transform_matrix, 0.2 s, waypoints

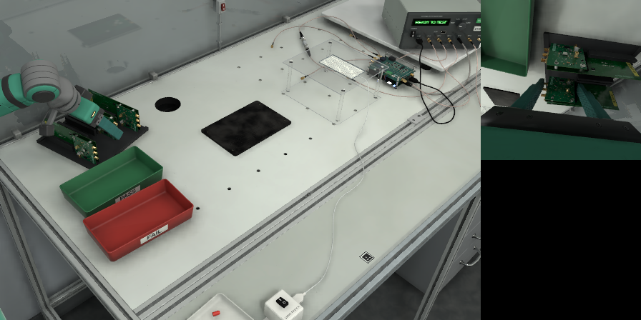R 283 -562 67, 19 -53 -82, 96 27 5, 84. Camera -734 -70 916, 54 -52 -66, -68 -73 3
matrix: -0.193 0.963 0.187 0.283 0.803 0.265 -0.533 -0.562 -0.563 0.047 -0.825 0.067; gripper: 0.084

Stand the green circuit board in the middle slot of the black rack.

matrix: -0.193 0.963 0.188 0.283 0.803 0.265 -0.533 -0.562 -0.563 0.048 -0.825 0.062; gripper: 0.074
